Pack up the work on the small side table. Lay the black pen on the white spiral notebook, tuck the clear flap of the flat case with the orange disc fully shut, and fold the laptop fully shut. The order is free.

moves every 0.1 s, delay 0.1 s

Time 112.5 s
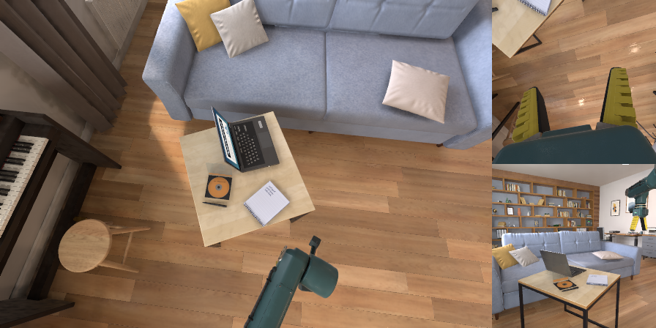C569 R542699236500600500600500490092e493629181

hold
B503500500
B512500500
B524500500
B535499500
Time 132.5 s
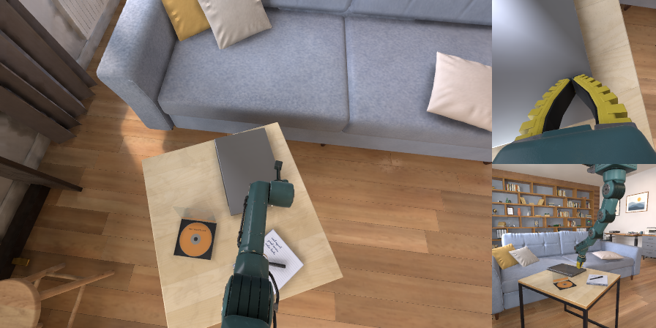C569 R529711309505593537596485523000e502619227

hold
hold
R499496499
R497488498
R485481497498502500500
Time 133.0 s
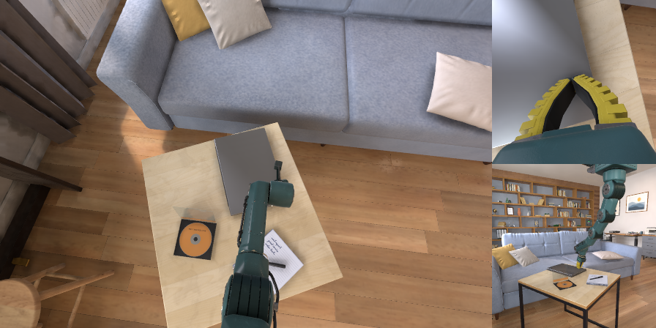C569 R528708308505593537596486523000e501621224

R471477495496504501500
R460479494495506502500
R456484491494507503500
R455487490493507503500
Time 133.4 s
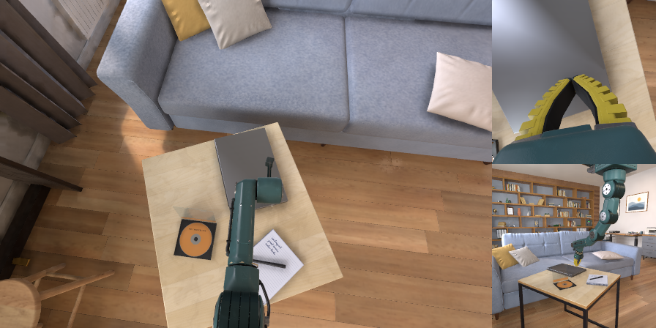C569 R513700305506595530598489515000e495623217

R454488489492506503500
R451488488492506503500
R449487486493507503500
R451487486493507503500
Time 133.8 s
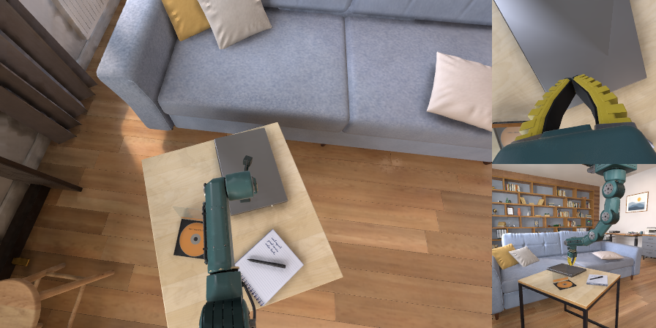C569 R494695300505598521599493508000e489623215

R454487488492506503500
R455486491492506503500
R454486491492507503500
R455486490493507503500
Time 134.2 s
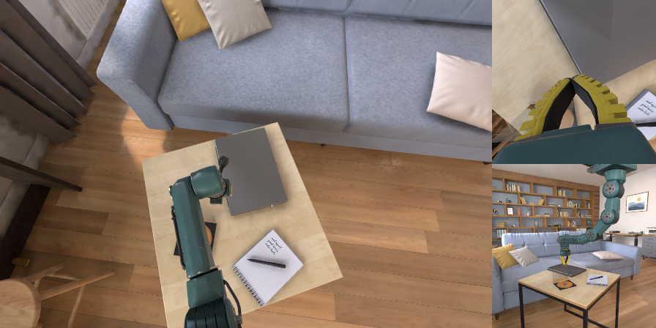C569 R472688295503600508600498497000e483620217

R458487490493506502500
R469491492495504502500
R480494495497502502500
R492497497498501501500
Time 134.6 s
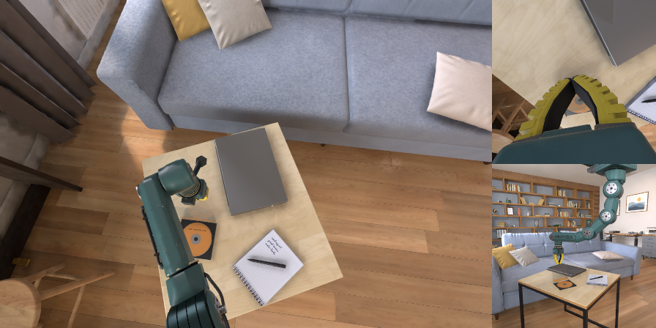C569 R458684291501600502600500490000e478618219

hold
hold
hold
R499502492
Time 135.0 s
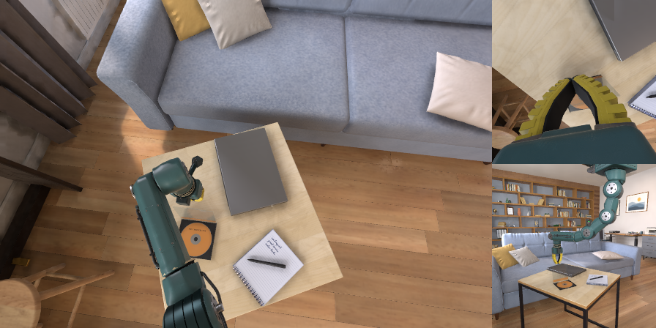C569 R457684291500600501599500490000e478618219

R498504484
R498506476
R498507473
R497508470
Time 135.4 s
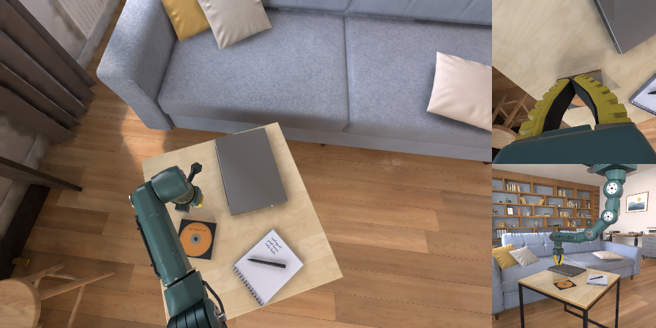C569 R456686282500600501599500490000e481621210

R496509469
R496510469
R497512469
R498518469
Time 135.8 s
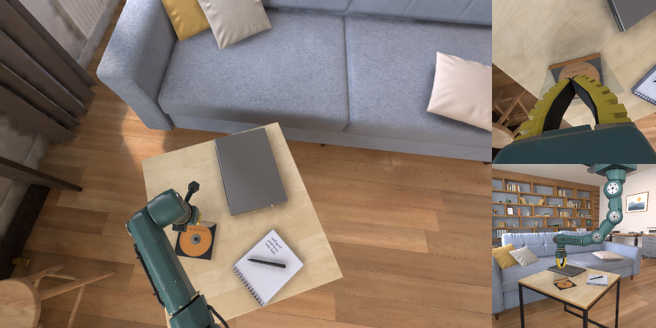C569 R455690268500600501599500490000e485625199

R498522470
R497526471
R496529474
R498532480
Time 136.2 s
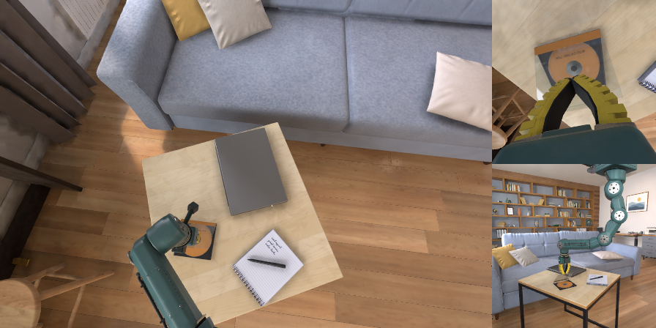C569 R454700257500600501599500490000e490627192

R500533486
R500528491
R500520495
R499513499
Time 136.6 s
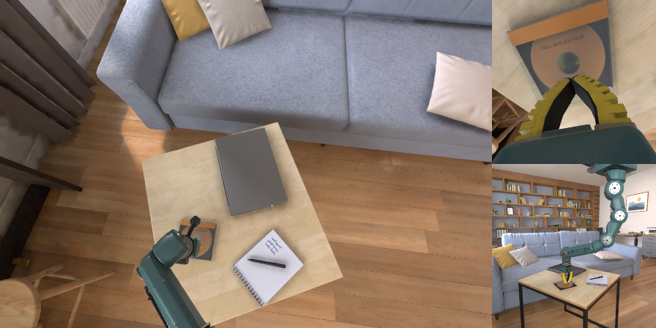C569 R453714251500600501599500490000e490628191

R499509501
R499505501
hold
hold
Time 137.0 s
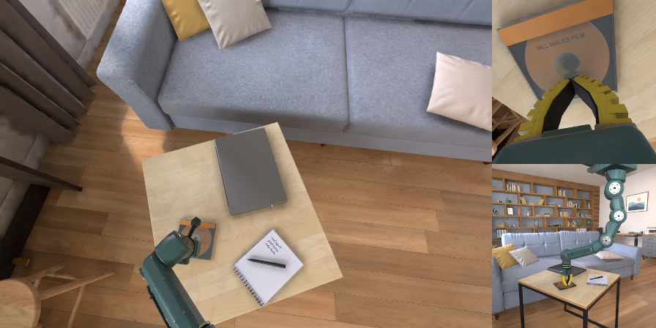C569 R453715251500600501599500490000e489629192

R501498499
R501490499500500500540
R500476499500500500540
R498465500500500500540
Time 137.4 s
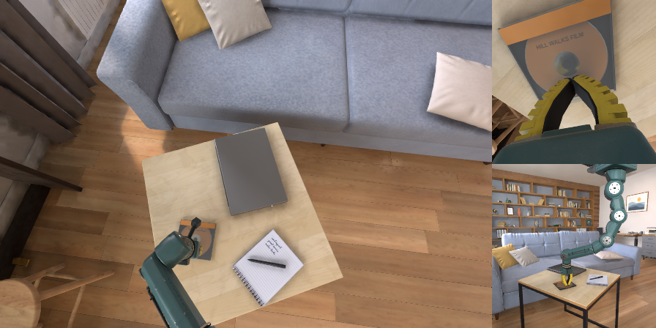C569 R453710251500600501599500490015e491628190

R498462501499500500540
R499463502499500500540
R500471502500500499540
R500481501500500499536
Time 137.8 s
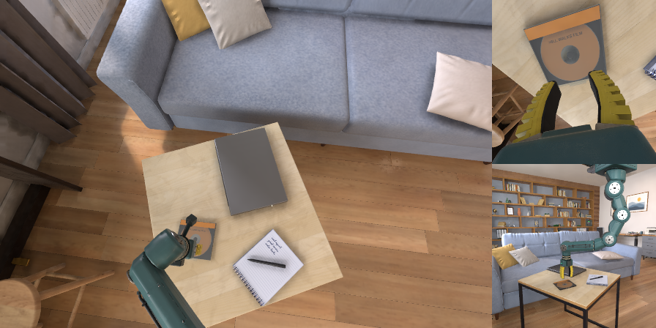C569 R453695251500600501599500490069e493627188

R500491500
hold
hold
hold
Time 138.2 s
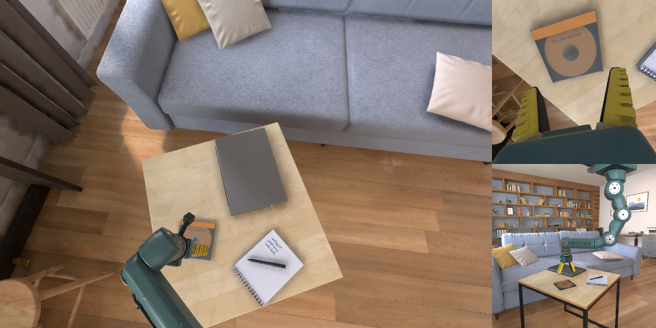C569 R453693251500600501599500490092e493626188

hold
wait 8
R500499500
hold
R500500500
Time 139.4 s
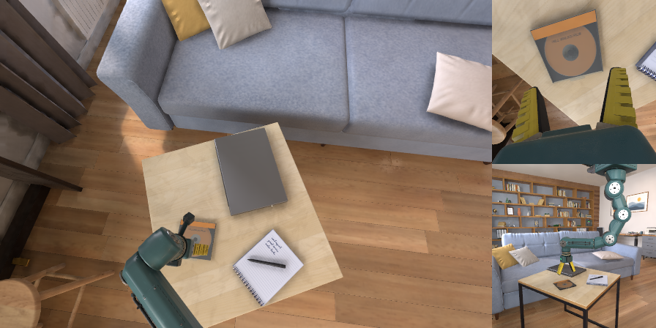C569 R453692251500600501599500490092e493626188

done
